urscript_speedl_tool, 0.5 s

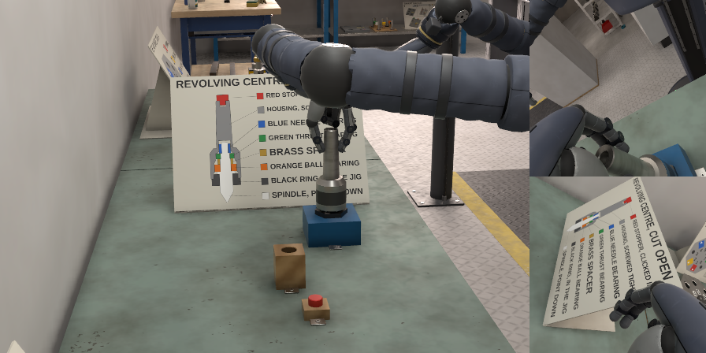R 277 391 1725, 0 100 0, -92 0 38, 47, tips 15 16 124, 24 78 126, 6 78 125, -10 40 66, -21 39 59. L 114 423 1496, 1 100 0, -97 1 -24, 21, tips 16 -28 124, 24 -65 125, 6 -64 125, -10 -42 56, -22 -42 51. Base. Camera 609, -1 31 95, 100 3 0

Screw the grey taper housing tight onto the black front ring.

speedl(in_tool([0.000, 0.000, 0.000, 0.00, 0.00, 0.00]), a=5) # right
rq_move(131) # right
set_thumb([0.000, 0.000, 0.000]) # right
set_index([0.000, 0.000, 0.000]) # right
set_middle([0.000, 0.000, 0.000]) # right
set_ring([0.000, 0.000, 0.000]) # right
set_little([0.000, 0.000, 0.000]) # right
speedl(in_tool([0.001, 0.000, 0.000, 0.00, -0.01, 0.96]), a=5) # left
rq_move(238) # left
set_thumb([0.000, 0.000, 0.000]) # left
set_index([0.000, 0.000, 0.000]) # left
set_middle([0.000, 0.000, 0.000]) # left
set_ring([0.000, 0.000, 0.000]) # left
set_little([0.000, 0.000, 0.000]) # left
set_base([0.000, 0.000, 0.000])
